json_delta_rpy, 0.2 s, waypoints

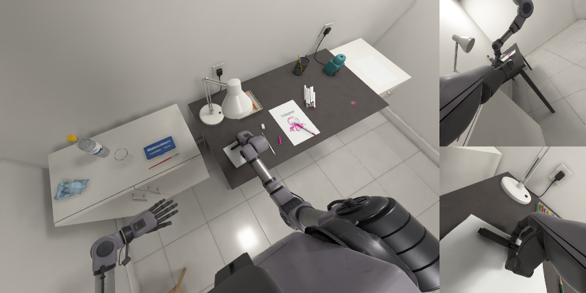R 448 -316 761, -1 0 -100, 100 -7 -1, 4, tips 16 31 108, 22 56 109, 5 45 63, -12 43 56, -28 40 51. L 284 243 845, 2 -29 -96, -9 95 -29, 29, tips 56 -104 75, 30 -143 97, 5 -154 102, -20 -145 97, -44 -122 85. Base. Camera 209 -28 1615, 31 -18 -93, -50 -87 0

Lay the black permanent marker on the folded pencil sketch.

{"right": {"position": {"x": 0.0, "y": 0.0, "z": -10.0}, "rotation": {"roll": 0.0, "pitch": -0.1, "yaw": 0.0}, "grip": 0.00, "thumb": {"thumb_x": 1.0, "thumb_y": 4.3, "thumb_z": -1.3}, "index": {"index_x": 0.1, "index_y": -4.3, "index_z": -2.1}, "middle": {"middle_x": 0.0, "middle_y": -0.5, "middle_z": 0.2}, "ring": {"ring_x": 0.1, "ring_y": 0.1, "ring_z": 0.0}, "little": {"little_x": 0.2, "little_y": 0.1, "little_z": -0.1}}, "left": {"position": {"x": 0.0, "y": 0.3, "z": 0.0}, "thumb": {"thumb_x": 0.0, "thumb_y": -0.4, "thumb_z": 0.2}, "index": {"index_x": 0.0, "index_y": 0.7, "index_z": 0.6}, "ring": {"ring_x": 0.0, "ring_y": -0.3, "ring_z": 0.6}, "little": {"little_x": -0.2, "little_y": 0.7, "little_z": 0.9}}}
